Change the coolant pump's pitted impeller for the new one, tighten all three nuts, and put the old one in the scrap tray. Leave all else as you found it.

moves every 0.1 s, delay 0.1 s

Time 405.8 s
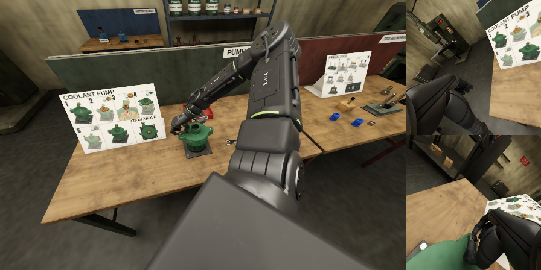C547 R473618360494600499403493479006t515525590i516550591m506536561r492534555l482533549e546525344 L381572280500600500582500442081t513510603i518411604m503410605r489410602l476412586e390535191 E444548

R501500498500518500500t502519491i503482489m500500497l500500498
R500500498500524500500m500500497r500500498
R500500499500528501500r500500498l500500498
R500500499500530500500t506519490m500500497r500500498l501501498
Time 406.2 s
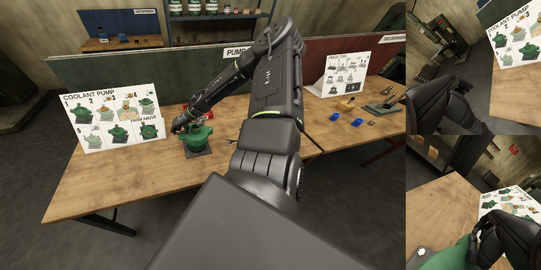C547 R473618360493600500400493503006t510525590i516551592m506536557r492534552l482533547e547523343 L381572280500600500582500442081t513510603i518411604m503410605r489410602l476412586e390535191 E444548

R501501500500531500500
R501501500500531500500i504481487m500500497r500500498l500501498
R501501500500531500500
R501501500500530500500e492497501
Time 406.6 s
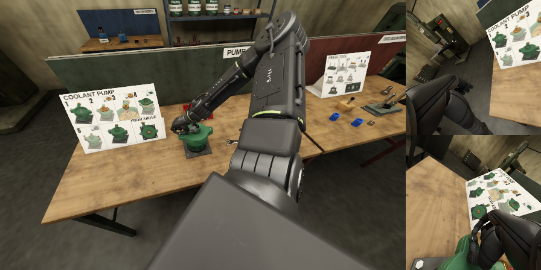C547 R473618360494600502406493533006t509525591i516551592m506536554r492534550l482534545e547521343 L381572280500600500582500442081t513510603i518411604m503410605r489410602l476412586e390535192 E444548

R502501501500525500500t511519488m500501499r500501498l500501498
R502501501500516500500
hold
hold
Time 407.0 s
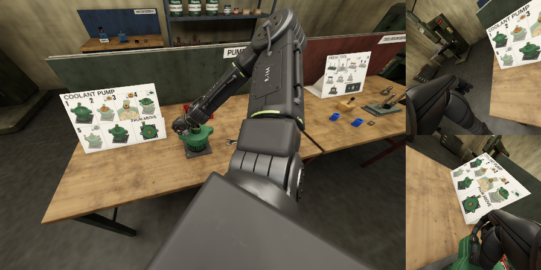C547 R473618360495600504417493555006t505526590i516551592m506537553r492534548l482535543e546520343 L381572280500600500582500442081t513510603i518411604m503410605r489410602l476412586e391535192 E444548

Rt515520488m500501500r500501499
hold
Rt515518489i503483489
R503500502501503500500t515516490i502485491r499501500
R504499503t510512494i501489494
Rt504504498i500496498r500501500
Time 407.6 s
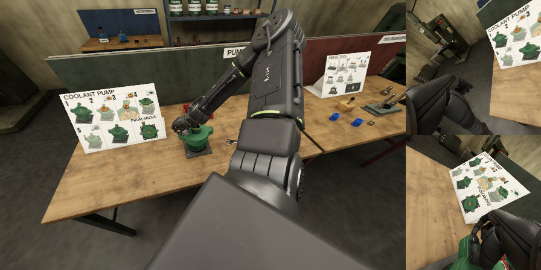C547 R473618360495600504418493556006t508526591i517551593m506538553r492536547l482535542e545520343 L381572280500600500582500442081t513510603i518411604m503410605r489410602l476412586e391535192 E444548

R503500503500501501500t494500500i499500500r501499500
R504500503500500501500t493498500i500501499
R503500503500497501500t493498500i500502500
R502500502500486500500t496497499i500502499
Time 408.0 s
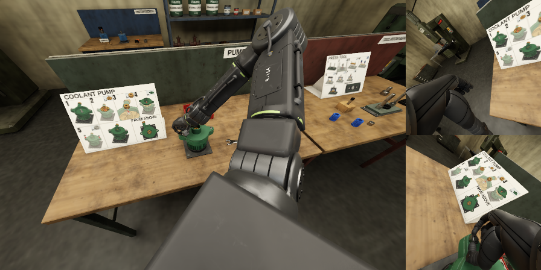C547 R474618360495600504418493557008t509525591i516553593m506538553r492535547l482535542e546520343 L381572280500600500582500442081t513510603i518411604m503410605r489410602l476412586e391535192 E444548

R500499500500475500500t499494500i500505499m500499501r500500501l500499501
R500499499500467500500t504493501i499506499m500499504r499500503l501498502
R500499499500464500500t507494500m500500505r499501504l500499503
R501499499500462500500t509497501i499501500m500500505r500499505l501498504
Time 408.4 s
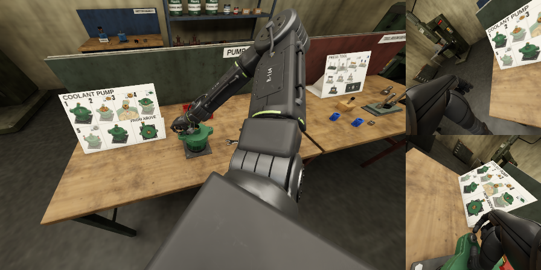C547 R473618360494600503407493537015t506520590i515558592m506537554r492535548l482534543e547521342 L381571280500600500582500442081t513510603i518411604m503410605r489410602l476412586e390535191 E444548

R501499499500464500500t508499500m500500505r500499503l500499505
R501499499500475500500t506500500m500499504r500500502
R501499499500487500500m500499503r500500502
Rt502501500l500500501
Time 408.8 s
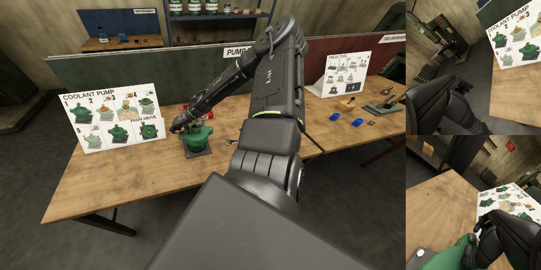C547 R473618360493600500400493497018t516517590i514559592m506537561r492534553l482533548e548523343 L381571280500600500582500442081t513510603i518411604m503410605r489410602l476412586e390535191 E444548

Rt500501501r500499502l500500501
Rt499501501
Rt498501501
R500500499500500500500t498501500
R500501499500499500500t497501500
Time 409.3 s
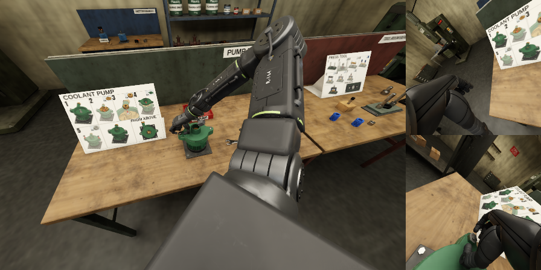C547 R473618360493600500400493493016t517519591i514559592m506536562r492534555l482533550e548523343 L381571280500600500582500442081t513510603i518411604m503410605r489410602l476412586e390535191 E444548

Rt498505500i500495500
R500500498500500500500
R500500498500501500500t499504500i500495500
R500500498500502500500t500503500i501495500
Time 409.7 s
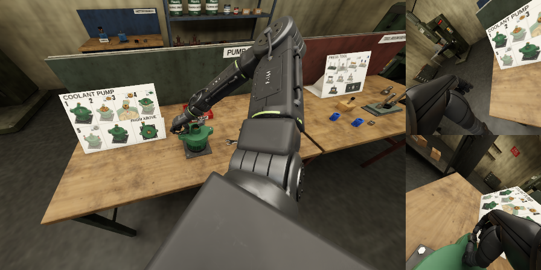C547 R473618360493600500400493493010t514523591i514555592m506536562r492533555l482533550e547524343 L381571280500600500582500442081t513510603i518411604m503410605r489410602l476412586e390535191 E444548

R500500499500502500500i501495500
R500500499500502500500t501502500i501495500
R500500499500502500500t500501499i500497498
R500500499500502500500t501508496i502490494m500500498r500501499l501500499
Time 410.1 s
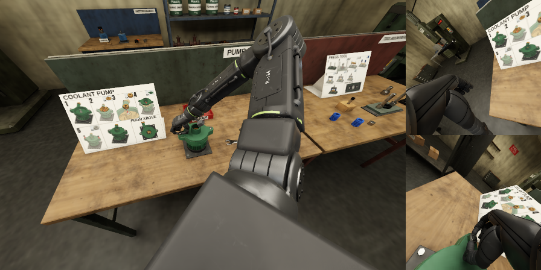C547 R473618360493600500400493495007t515524590i515551592m506536562r492533555l482533550e547523343 L381572280500600500582500442081t513510603i518411604m503410605r489410602l476412586e390535191 E444548

R501500499500505500500t502515492i503485490m500500497r500500497l501500498
R501500499500511501500t502517491i504483489
R501500499501519501500t502519491i503482489m500500497r500500498l501500498
R501500499501525500500m500500497r500500498l500500498
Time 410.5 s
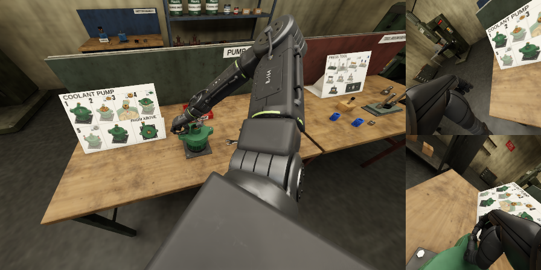C547 R473618360493600500400493503006t513525590i515551592m506536559r492534553l483533548e547523343 L381571280500600500582500442081t513510603i518411604m503410605r489410602l476412586e390535191 E444548

R501500500500528500500i504481488r500500498
R501501500500529500500t505519490m500500497r500500498l500500498
R502501500500530500500e494496500
R502501500500530500500m500500498r500500498l500501498
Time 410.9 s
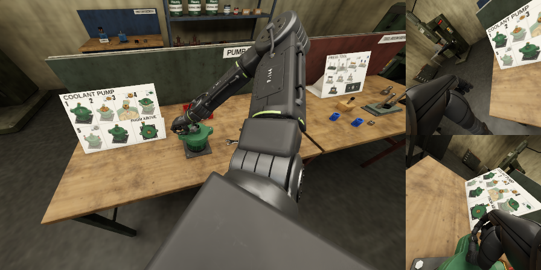C547 R473618360493600503406493534006t510525590i516551593m506536556r492534550l482533546e548521343 L381571280500600500582500442081t513510603i518411604m503410605r489410602l476412586e390535192 E444548

R502501501500531500500
R502501501500531500500t509519489i503481487m500501498r500501498l500501498
R503501501500526500500
hold
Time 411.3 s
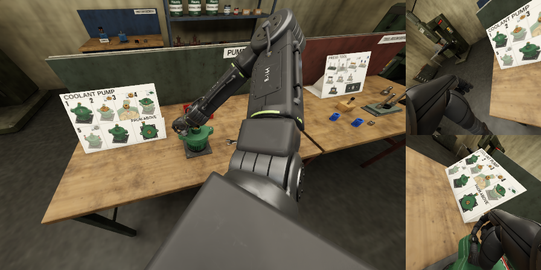C547 R473618360495600505423493564006t507526591i516551593m506537553r492534548l482534544e545520343 L381572280500600500582500442081t513510603i518411604m503410605r489410602l476412586e391535192 E444548

hold
R504501502500503500500t509519489m500501500r499501499l500501499
hold
hold
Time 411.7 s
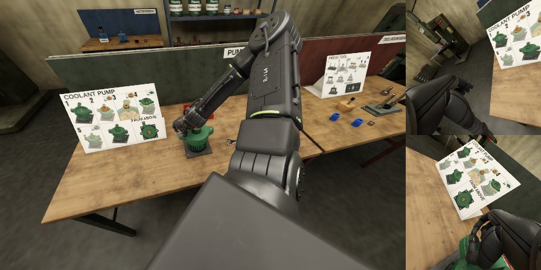C547 R474618360495600505429493570006t512526591i516551593m506538553r492535547l482535543e545521344 L381572280500600500582500442081t513510603i518411604m503410605r489410602l476412586e391535192 E444548

Rt502514493i501485491r500501500e497499500
Rt497504498i500495497r501500500
R504501502500501500500t496499500i500501500
R504500502500501500500t495497500i499502500r500499500
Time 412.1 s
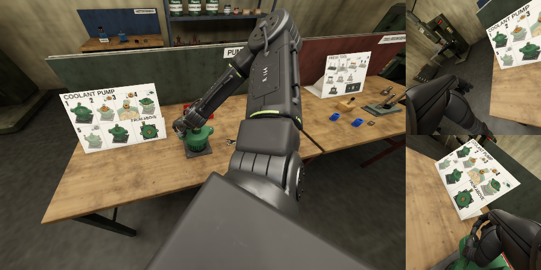C547 R474618360495600505430493571004t518528590i517550593m506538553r492535547l482535542e544521344 L381571280500600500582500442081t513510603i518411604m503410605r489410602l476412586e391535191 E444548

R504500503t496496500i499502500
Rt498496500i499502500
Rt499494501i499506500m500499501r500500501l500500501
Rt500493501i499507499m500499504r500499503l500499503
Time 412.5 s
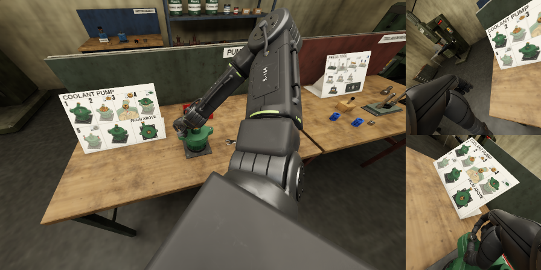C547 R474618360495600505430493571011t513523590i516555592m506538553r492535547l482535543e543520343 L381571280500600500582500442081t513510603i518411604m503410605r489410602l476412586e390535191 E444548

Ri498507499m500500505r500501504l500498505
R500496499t501495500i499501499m500500505r500499505l500499503
R500491499i499499500m500499506l501499505
R501481499t501501500i500498500r500499504
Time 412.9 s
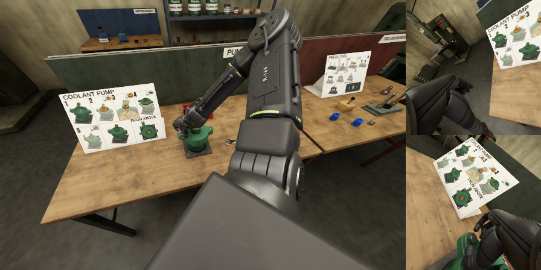C547 R474617360496600505430493571019t513517590i515560591m506537558r492534552l482533547e543520343 L381571280500600500582500442081t513510603i518411604m503410605r489410602l476412586e391535191 E444548

R501471499t501509498i501493497m500500501r500500501l501500501
R511469503t500502500i500499500m500500501r500500502l500500501
R526474510t500502500i500497500e517472479
R543483517t501507498i501493498m500500499r500500499l500500499e529481478
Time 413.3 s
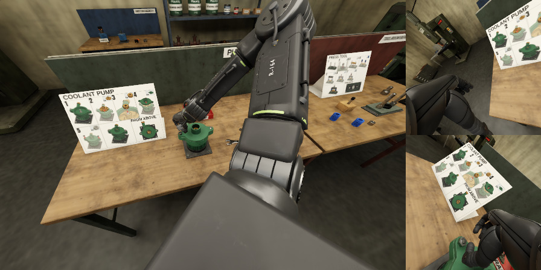C547 R476609361495600505430493571012t514521590i515556591m506536561r492534555l482533549e545513339 L381571280500600500582500442081t513510603i518411604m503410605r489410602l476412586e391535191 E444548

R555491523t500501500i500499500m500500501r500500501l500500501e536489478
R561497525t500499501i499504501e539496479
R563500525l500500501e538501480
R563501525e535504481
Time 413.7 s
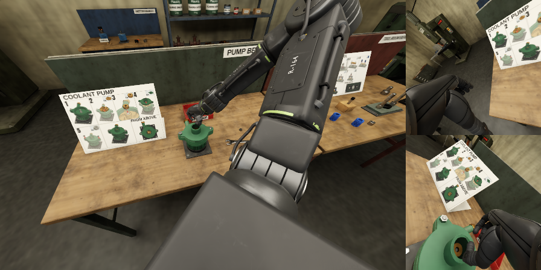C547 R493606369495600505430493571011t514523590i515556591m506536562r492533556l482533550e556508331 L381571280500600500582500442081t513510603i518411604m503410605r489410602l476412586e390535191 E444548

R563500524500499499500e533505480
R563499524
R563498523
R562499523
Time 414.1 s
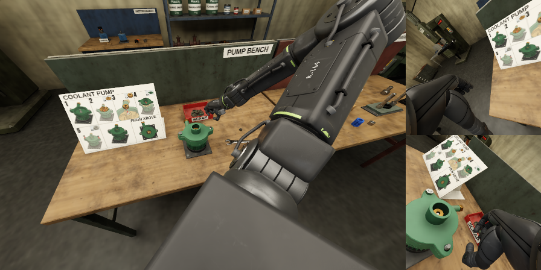C547 R514606377495600505430493571013t514522591i514558591m506536563r492533556l482533550e569510324 L381571280500600500582500442081t513510603i518411604m503410605r489410602l476412586e390535191 E444548

R562500524
R560503524
R559508523
R555520521e519531501
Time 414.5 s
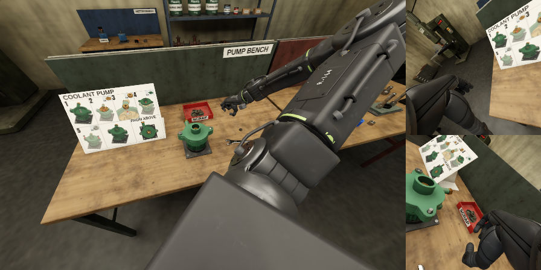C547 R537607387495600505430493571013t514522591i514558591m506536563r492533556l482533550e578515319 L381571280500600500582500442081t513510603i518411604m503410605r489410602l476412586e390535191 E444548

R549533518e518540506
R540546514e514546510
R530554511501499499500
R523558509
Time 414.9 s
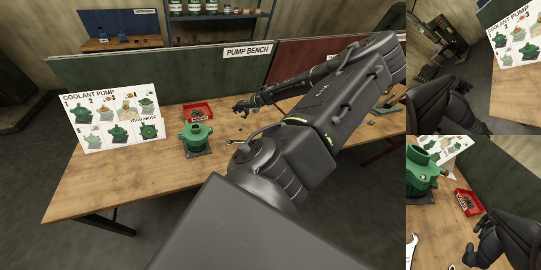C547 R552621392494600505429493570013t514522591i514558591m506536563r492533556l482533550e583530321 L381571280500600500582500442081t513510603i518411604m503410605r489410602l476412586e390535191 E444548

R520559508
R517551507
R513538505
R508522503
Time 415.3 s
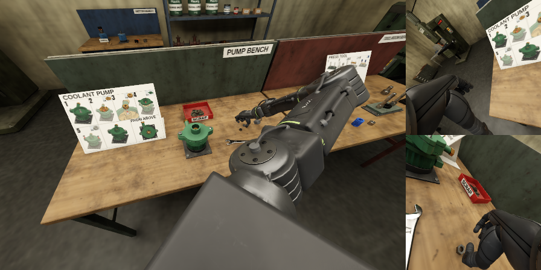C547 R558639395495600505429493570013t514522591i514558591m506536563r492533556l482533550e583545326 L381571280500600500582500442081t513510603i518411604m503410605r489410602l476412586e390535191 E444548

R504510501
hold
R501500498500500500500
hold
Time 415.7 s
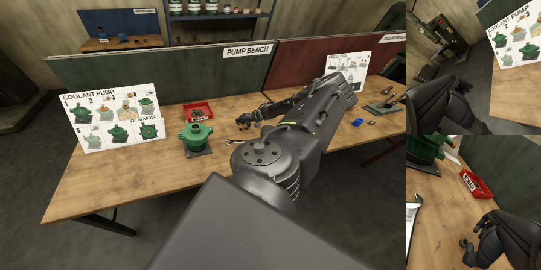C547 R559641396495600505429493570013t514522591i514558591m506536563r492533556l482533550e582547327 L381571280500600500582500442081t513510603i518411604m503410605r489410602l476412586e390535191 E444548

hold
R500499499
R500500499
R500504499500499500500
R500509499500498500500
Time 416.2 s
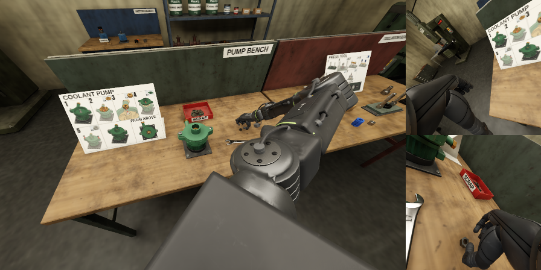C547 R559642396495600505429493570013t514522591i514558591m506536563r492533556l482533550e582547327 L381571280500600500582500442081t513510603i518411604m503410605r489410602l476412586e390535191 E444548

R500513499500497500500
R499514499500497500500
R500513499
R500511499
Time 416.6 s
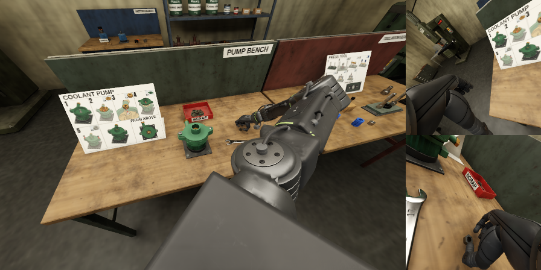C547 R559645396495600505427493568013t514522591i514558591m506536563r492533556l482533550e580550329 L381571280500600500582500442081t513510603i518411604m503410605r489410602l476412586e390535191 E444548

R500507499
R500503499
hold
Rt500503501i500497500
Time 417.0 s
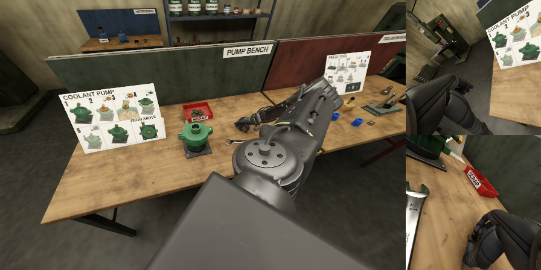C547 R559648396495600505426493567013t514522590i514558591m506536563r492533556l482533550e579552330 L381571280500600500582500442081t513510603i518411604m503410605r489410602l476412586e390535191 E444548

Rt501504501i501495500
hold
Ri501495500
Ri500495500
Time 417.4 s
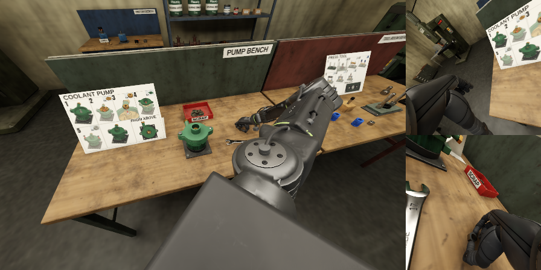C547 R559648396495600505426493567008t514525589i515554591m506536563r492533556l482533550e579552331 L381571280500600500582500442081t513510603i518411604m503410605r489410602l476412586e390535192 E444548

R499498499t500498501i499500500
R499495499t501500500i500498499m500500499r500500499l500500499
R500490499t501504498i501496497m500500497r500500497l500500498
R500485499t500506498i501494497l501500498
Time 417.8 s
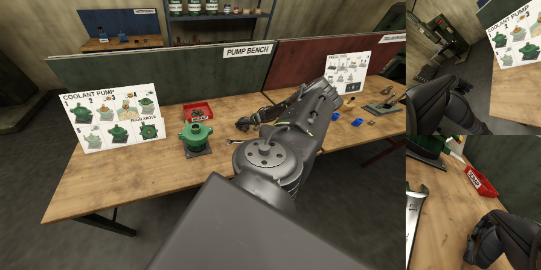C547 R559648396495600504426493567008t514524590i515552592m506536563r492533556l482533550e579552330 L381571280500600500582500442081t513510603i518411604m503410605r489410602l476412586e390535191 E444548

R500485498m500500497l501500498
R500488499t500507498i501493498m500500497r500500498l501500498
R500493499r500500498
Rm500500497r500500498l500500498
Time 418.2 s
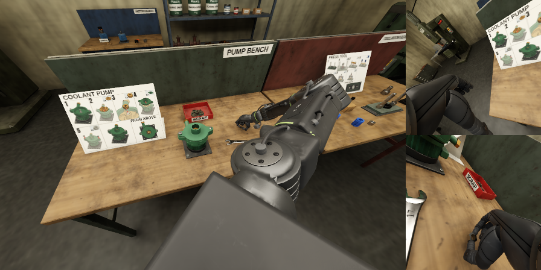C547 R559644396495600505426493567006t514525590i515551591m506536559r492533553l483533548e581549328 L381571280500600500582500442081t513510603i518411604m503410605r489410602l476412586e390535191 E444548

Rr500500498l500500498
hold
Rm500500498r500500498l500500498
hold
R498494498500499500500
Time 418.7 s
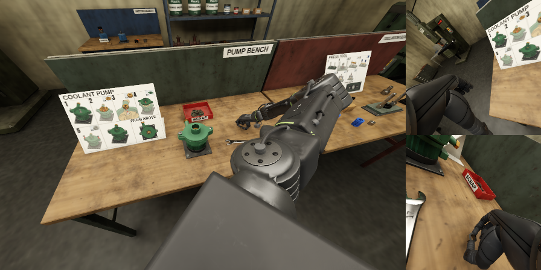C547 R559643396495600505426493567006t514525590i515551592m506536556r492533550l482533545e581549328 L381571280500600500582500442081t513510603i518411604m503410605r489410602l476412586e390535191 E444548

R496487496500498500500m500501498r499501499l500501499
R491474493500495500500
R485459490500493500500
R480448488500490500500
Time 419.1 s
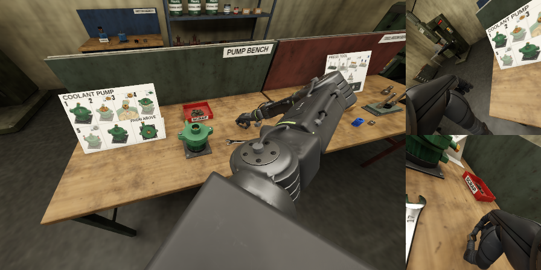C547 R557638395495600504424493565006t514525590i515551592m506537553r491534548l482534544e582543326 L381571280500600500582500442081t513510603i518411604m503410605r489410602l476412586e390535191 E444548

R476442486500489500500r500501499l500501499
R470444483500488500500
R463449480500487501500
R454461476500487501500e497472491
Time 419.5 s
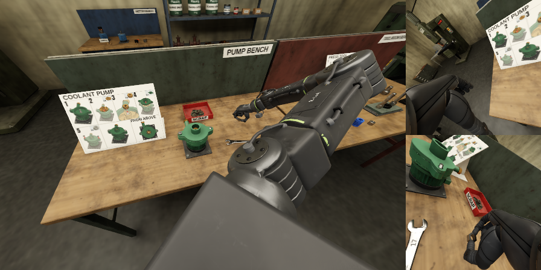C547 R550622391495600504418494556006t514525590i515551592m506537553r491535548l482535543e583532322 L381571280500600500582500442081t513510603i518411604m503410605r489410602l476412586e390535191 E444548

R448475472500487501500
R443486469500487501500
R440493467499488501500
R440496467499488501500
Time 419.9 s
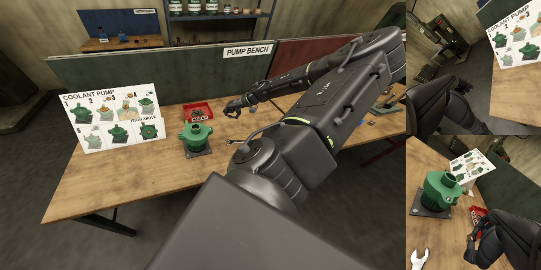C547 R533612383494600504410493544006t514525590i515551592m506537553r492535547l482535543e582524320 L381572280500600500582500442081t513510603i518411604m503410605r489410602l476412586e390535191 E444548

R442498467499489501500
R452502472500490501500
R468506480500493501500
R483507488500495501500
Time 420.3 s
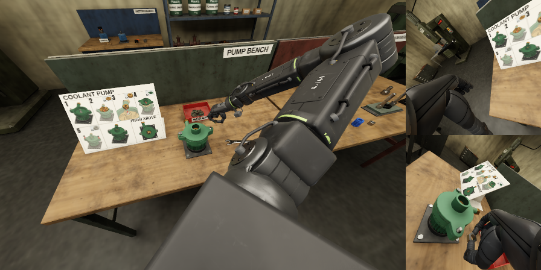C547 R514611373494600502405494532006t514525590i515551592m506537553r492535547l482535543e576521324 L381572280500600500582500442081t513510603i518411604m503410605r489410602l476412586e390535191 E444548

hold
hold
hold
hold
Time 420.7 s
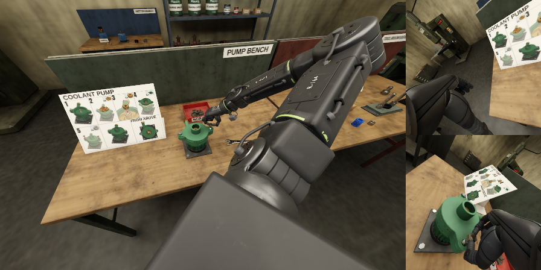C547 R510613370493600502404493527006t514525590i515551592m506537553r492535547l482535543e575522326 L381572280500600500582500442081t513510603i518411604m503410605r489410602l476412586e390535191 E444548

R500501498
R500504499
R500506499
R500507499
R501506498
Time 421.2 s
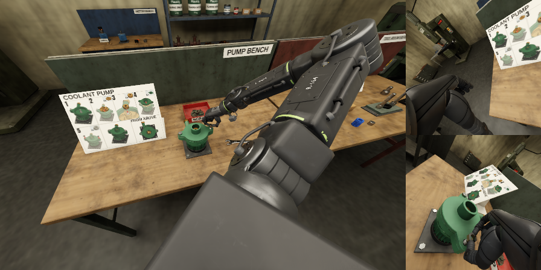C547 R510615370493600502404493527006t514525590i515551592m506537553r492535547l482535543e575523327 L381572280500600500582500442081t513510603i518411604m503410605r489410602l476412586e390535191 E444548

R501505498
Ri501493496r500501499
hold
hold
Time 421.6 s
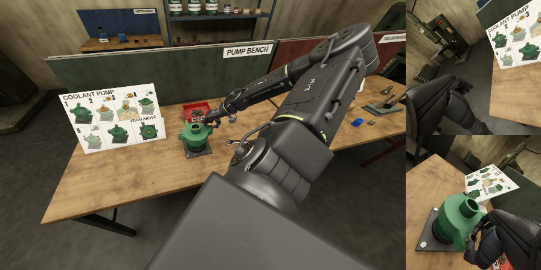C547 R510616370493600502404493527006t514525590i515551592m506537553r492536547l482535543e575524327 L381572280500600500582500442081t513510603i518411604m503410605r489410602l476412586e390535191 E444548

R501501498498520500500t501508497i501492496
R501501497497539502500
R502501497496553503500
R502500496496558504500t502508497e485484503
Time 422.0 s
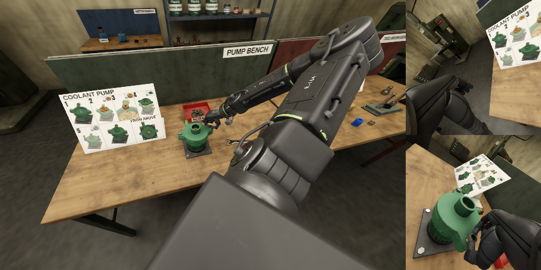C547 R510617370492600502415492551006t513525590i515550591m506537553r492536547l482535542e574522327 L381572280500600500582500442081t513510603i518411604m503410605r489410602l476412586e390535191 E444548

R502501496496560504500
R502501496497560505500
R502501496498560505500
R502500496498560506500
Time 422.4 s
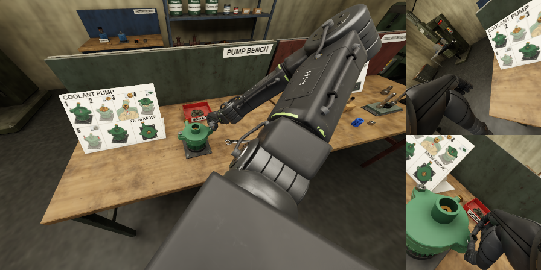C547 R510617370487599505476492597006t513526590i515550591m506537553r492536547l482535542e570520329 L381571280500600500582500442081t513510603i518411604m503410605r489410602l476412586e390535191 E444548

R501500496499560506500
R501500496500557505500
R500500496501541503500
R500500497501523501500t502506498i501494497
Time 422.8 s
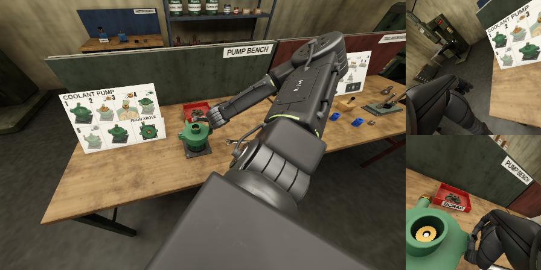C547 R511617370486598512534493594006t513526590i515550591m506538553r492536547l482535542e569529334 L381571280500600500582500442081t513510603i518411604m503410605r489410602l476412586e390535191 E444548

Rt500502499i500498499
R500500498500502500500t500499500i500501500
R500500498500499500500t500498500i500501500
R501500499500495499500t500497500i500501500
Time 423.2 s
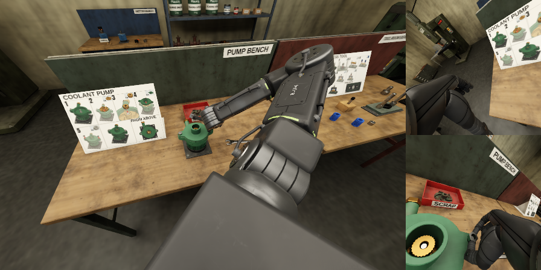C547 R511617369487598514546493589007t513525590i515552592m506538553r492536547l482535542e569535336 L381571280500600500582500442081t513510603i518411604m503410605r489410602l476412586e390535191 E444548

R501499500500477497500t500497500i500501500e500476493
R500499501499457495500t499495500i499506499m500500501r500499501l500500501
R500498500500442493500t500498501i499506500m500499505r500498503
R500498499500435493500m500500505r500499505l500499503
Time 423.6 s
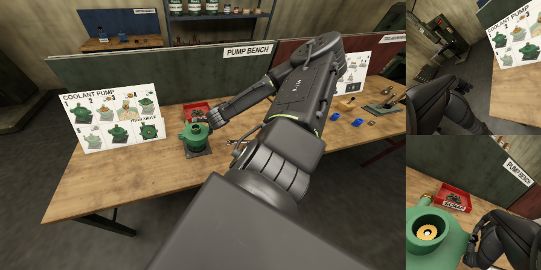C547 R511617370488599509508492599014t513520590i514557591m506537554r492535548l482535543e569525333 L381572280500600500582500442081t513510603i518411604m503410605r489410602l476412586e390535191 E444548

R500498499501433493500i500501500m500500505r500499504l501498505
R501498499502432493500t501500500m499500505
R501498498504432493500r500501503l500500503
R501498498506433494500m500500503r500500504l500500501
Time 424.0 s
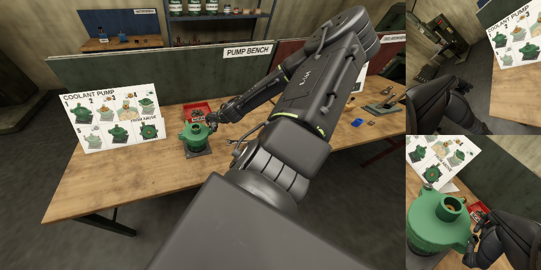C547 R510617370492600503435492576014t514521590i514558591m505537561r492534552l482533548e571519328 L381572280500600500582500442081t513510603i518411604m503410605r489410602l476412586e390535191 E444548

R501499498506433496500r500500503l500500501
R501499498507433497500l500500501
R501499498507433498500l500500501
R500499498508433500500l500500501e500539515
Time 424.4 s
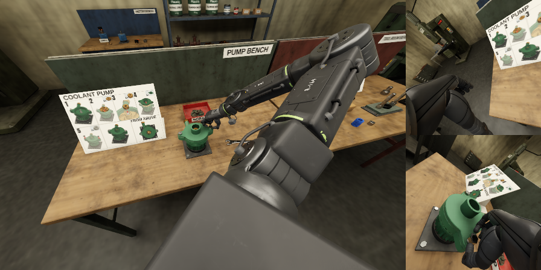C547 R509617370493600505402493517014t514521590i514558591m506537562r492534555l482533549e575525327 L381572280500600500582500442081t513510603i518411604m503410605r489410602l476412586e390535191 E444548

R500499498507433502500
R500499498507433503500
R501499498506433504500
R501499498505437504500
